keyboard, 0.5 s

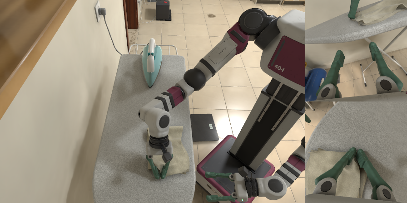R 26 745 317, 3 85 -53, -100 2 -3, 2. L 207 788 290, -96 26 12, 12 -1 99, 70. Camera 1642, 0 75 67, 100 0 0

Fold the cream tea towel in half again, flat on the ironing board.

R> a1 r16 w4 i1 e1 j1 x2
